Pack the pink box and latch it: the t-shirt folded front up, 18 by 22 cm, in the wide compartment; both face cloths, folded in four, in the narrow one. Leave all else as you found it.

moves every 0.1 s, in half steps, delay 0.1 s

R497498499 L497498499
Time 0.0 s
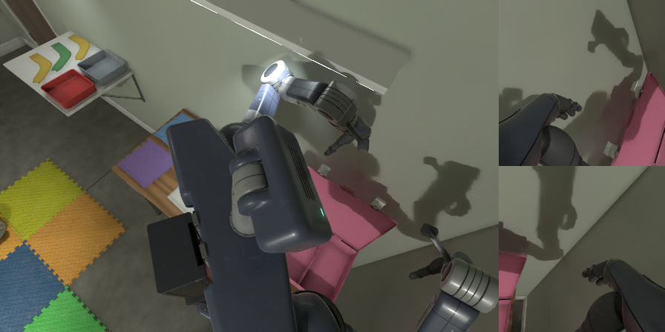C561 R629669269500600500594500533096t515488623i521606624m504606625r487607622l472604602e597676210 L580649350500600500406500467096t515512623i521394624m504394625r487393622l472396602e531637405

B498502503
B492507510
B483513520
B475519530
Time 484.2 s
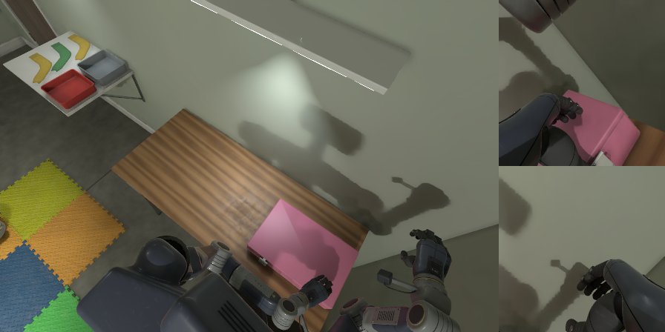C561 R622673285527586543545449573044t515517624i521576625m504577625r487577622l473579609e595718239 L580767257528595513414531459089t515505625i521401625m504401625r487400622l472400605e482745288

L499516503
L502516506t500501499
L502514506
L501512504
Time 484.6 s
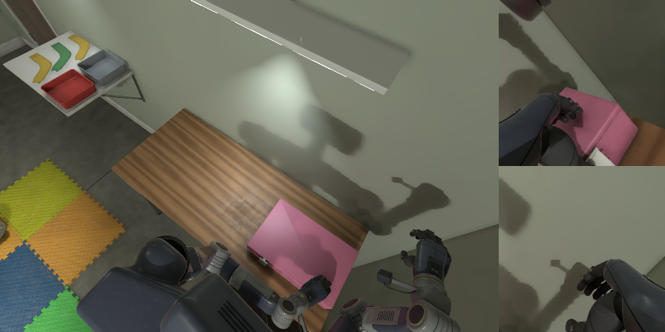C561 R622673285527586543545449573044t515517624i521576625m504577625r487577622l473579609e595718239 L581770258528595513414531459089t515504625i521401625m504401625r487400622l472400605e481745288

L501508502
L499506503
L498504501
L498504501
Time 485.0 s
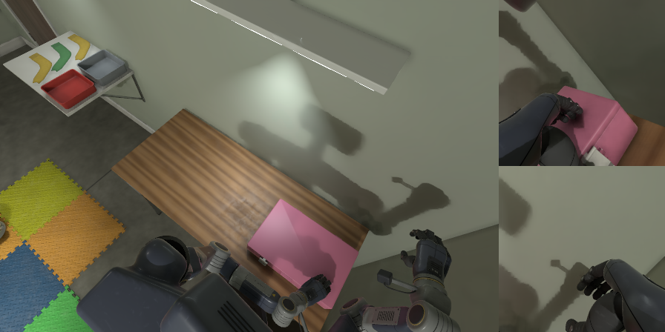C561 R622673285527586543545449573044t515517624i521576625m504577625r487577622l473579609e595718239 L581772259528595513414531459090t515506624i521401625m504401625r487400622l472400605e481746288

Lt500500501
hold
hold
Lt502493500
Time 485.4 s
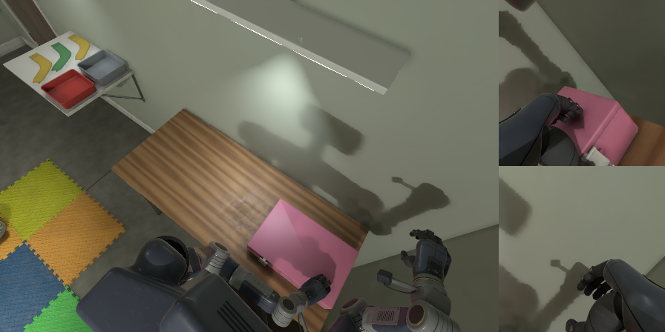C561 R622673285527586544545449573044t515517624i521576625m504577625r487577622l473579609e595718239 L581772259529595513414532459090t515506625i521401625m504400625r487400622l472400605e481746288

Lt502496499
Lt502497499
Lt502489499
Lt501488500
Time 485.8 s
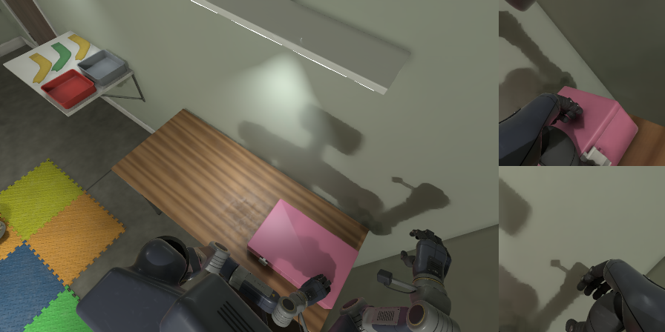C561 R622673285527586543545449573044t515517624i521576625m504577625r487577622l473579609e595718239 L581773259529595513414532459085t516501624i521401625m504400625r487400622l472400605e481746288

Lt501490500
Lt500492500
Lt501489500
Lt501486500
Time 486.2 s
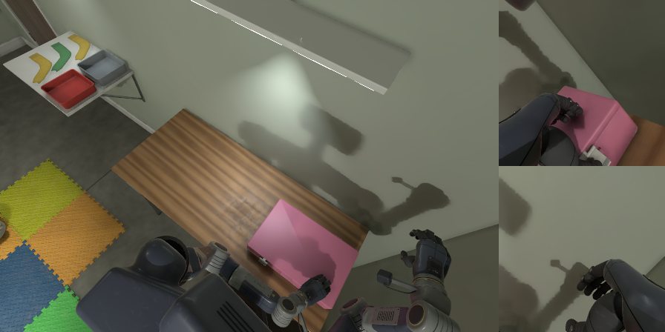C561 R622673285527586544545449573044t515517624i521576625m504577625r487577622l473579609e595718239 L581773259529595513414532459078t518493624i521400625m504399625r487400622l472400605e481746288

Lt501484499
Lt501484499
Lt500487499
hold
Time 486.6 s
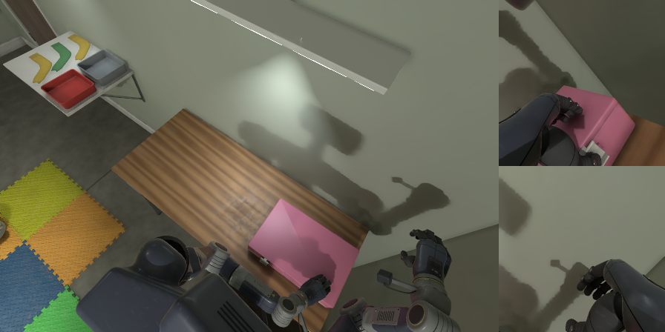C561 R622673285527586544545449573044t515517624i521576625m504577625r487577622l473579609e595718239 L581773259529595513414531459070t519483624i521399625m504397625r487400622l472400605e481746288

hold
Lt498506500m500503500
Lt499502500i500501500m500501500
L497498499t500501500i500499500m500499500r500499500l500499500
L495494498t501500500i500497500m500497500r500497500l500498499
L494486496t501502500i500496500m500495500r500496500l500497498
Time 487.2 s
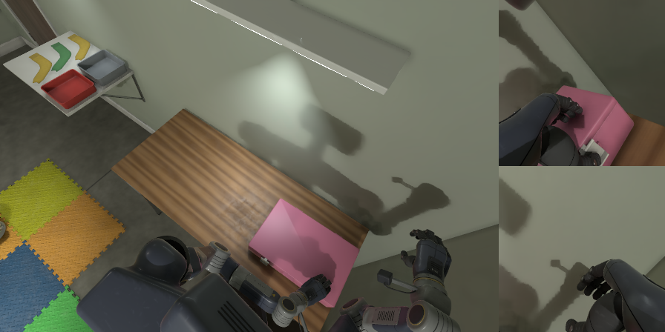C561 R622673285527586543545449573044t515517624i521576625m504577625r487577622l473579609e595718239 L581773259528595513414531459071t519484625i521399625m504397625r487400622l472400605e481746288

L492478495t499511500i500496499r500495500l500495497
L488470496501500497500t497521500m500498500
L481466501502500495500l499496498e491502505
L476468509504500492500t497512500i500499500r500499500l499498499
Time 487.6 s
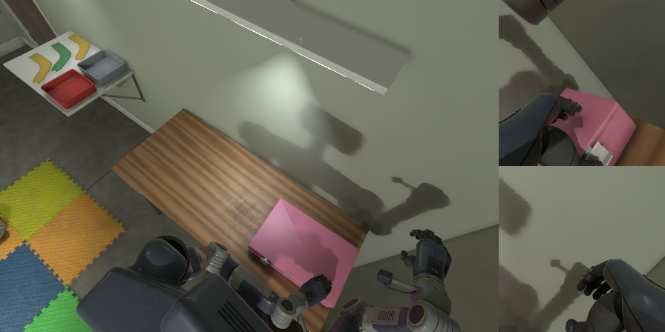C561 R622673285527586544545449573044t515517624i521576625m504577625r487577622l473579609e595718239 L580768258529595514414532460089t518498625i521395624m504393625r487394622l473398603e481746288

L471470513504500492500i500502501m500502501r500501500l499500500
L465476515504500492500i500505501m500504500r500503500l500503501
L461480516505502490500i500506501m500505500r500505500l500504502
L462484518505502490500i500502500m500506500r500505499
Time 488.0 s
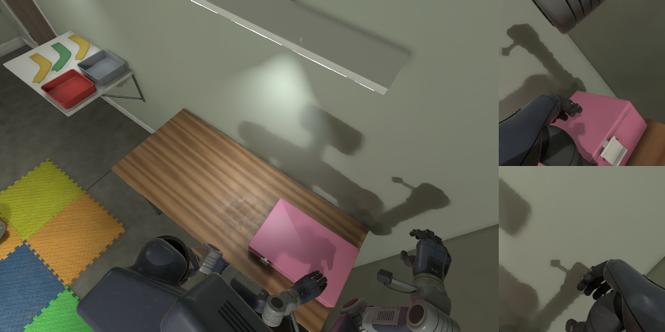C561 R622673285527586544545449573044t515517624i521576625m504577625r487577622l473579609e595718239 L573762261535592516416538461093t516506625i521400626m504396625r487396622l472399604e473748288

L461486516505502490500i500499499l500503502
L463490516505502490500l500501501
L465492515505502490500l500499500
L469494513504502492500i500496498
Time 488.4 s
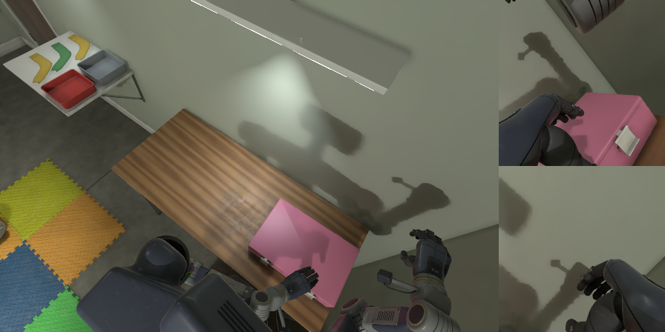C561 R622673285527586544545449573044t515517624i521576625m504577625r487577622l473579609e595718239 L566759265542589518419546464088t516506625i521405627m504401625r487400621l472401605e456752278

L474498511502502495500i500496498l500499500e440490422
L482500509i500496498
L488500507501500497500i500496498
hold
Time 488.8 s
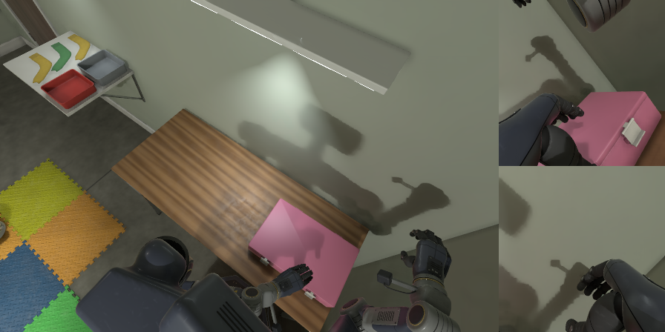C561 R622673285527586544545449573044t515517624i521576625m504577625r487577622l473579609e595718239 L561758267545587519420549465088t516506625i521405627m504401625r487400621l472401605e443750262

hold
hold
hold
L496500499t499494499i501499498m500508500r500510500l500504502
L493502498501500497500t499491499i501503498m500512500r500513500l500507503
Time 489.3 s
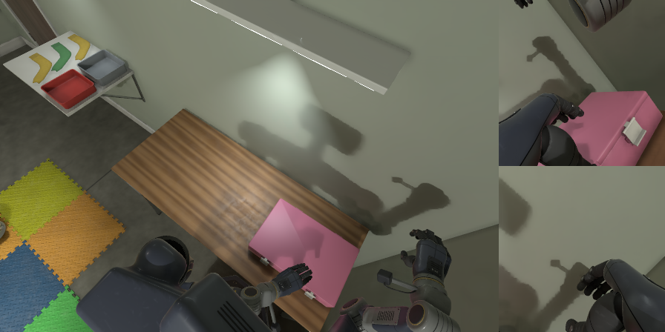C561 R622673285527586543545449573044t515517624i521576625m504577625r487577622l473579609e595718239 L561758268546587519420550466088t515506625i520405627m504401625r487400621l472400605e441750261

L491504499501502496500t500491499m500512500r500513500l501507503
L487510498502502495500t500490500i500508499m500512500r500513500l501508503
L483512500504502492500t500488500i500511500m500512500r500507500l500510502
L481518501503504490500t500488500i500512500m500505500r500505500
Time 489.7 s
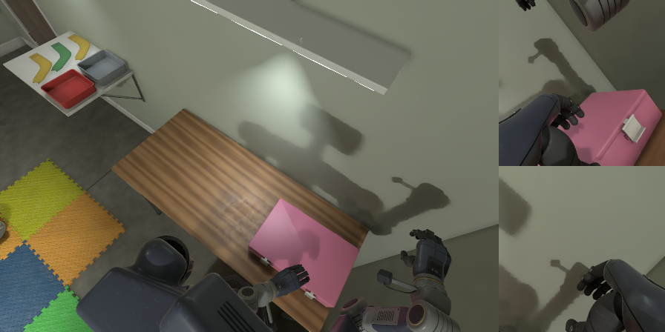C561 R622673285527586543545449573044t515517624i521576625m504577625r487577622l473579609e595718239 L559760268549585520422553467065t515494624i521411625m504416625r487417621l473409609e437748256

L480522503505504490500i500510500m500505500r500504500
L481524507505504490500t500494500i500503500m500503500l500505500
L486526507504504488500t500499500i500503500m500502500l500502500
L490526508503502490500t500494499i500504499m500502499l500503500
